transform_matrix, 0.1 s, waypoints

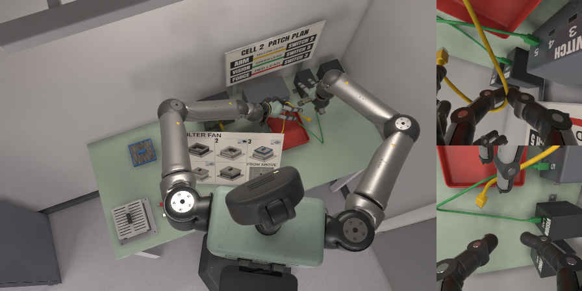R 650 -189 194, 21 0 -98, 83 52 18, 25, tips 0 -23 145, 23 102 129, 0 21 147, -23 101 131. L 654 -65 156, 54 -56 -63, 64 76 -13, 0, tips 0 4 145, 23 -78 145, 0 -7 148, -23 -78 145. Base. Camera -82 80 1620, 32 8 -94, 14 -99 -3
right matrix: -0.512 0.834 0.207 0.650 0.852 0.523 0.001 -0.189 -0.108 0.177 -0.978 0.194; gripper: 0.025; thumb: 0.000 -0.023 0.145; index: 0.023 0.102 0.129; middle: 0.000 0.021 0.147; ring: -0.023 0.101 0.131
left matrix: -0.546 0.639 0.542 0.654 0.333 0.759 -0.559 -0.065 -0.769 -0.125 -0.627 0.156; gripper: 0.000; thumb: 0.000 0.004 0.145; index: 0.023 -0.078 0.145; middle: 0.000 -0.007 0.148; ring: -0.023 -0.078 0.145
base: 0.000 0.000 0.000

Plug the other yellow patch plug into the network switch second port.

right matrix: -0.316 0.911 0.266 0.628 0.946 0.284 0.154 -0.197 0.064 0.300 -0.952 0.178; thumb: 0.000 -0.022 0.145; middle: 0.000 0.020 0.147; ring: -0.023 0.103 0.129
left matrix: -0.546 0.638 0.542 0.654 0.332 0.759 -0.559 -0.065 -0.769 -0.125 -0.627 0.156; thumb: 0.000 -0.020 0.130; middle: 0.000 0.032 0.121
base: 0.000 0.000 0.001
